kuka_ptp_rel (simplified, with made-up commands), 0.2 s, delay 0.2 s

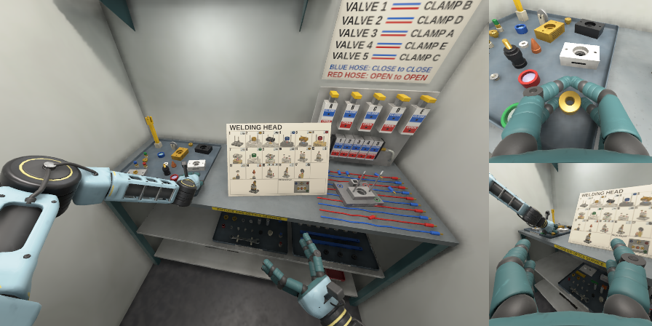R joints -38 37 -22 133 12 10 90, 356 -65 952, 77 64 7, 64 -77 0, 112, tips 19 -66 131, 19 66 131, -19 66 131, -19 -66 131. L joints 95 43 -134 90 -164 54 30, 651 339 884, 80 33 -50, 38 -93 0, 0, tips 19 5 130, 19 -5 130, -19 -23 131, -19 21 130. Torso joints 704. Base. Camera 137 14 1417, 77 12 -62, 16 -99 0

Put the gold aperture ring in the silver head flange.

R: PTP_REL {A1 -0.08, A2 0.02, A3 0.03, A4 0.03, A5 -0.01, A6 0.06, A7 -0.01}
L: PTP_REL {A1 0.82, A2 0.50, A3 0.04, A4 0.81, A5 0.48, A6 0.21, A7 -0.69}
L: GRIP(0.1)
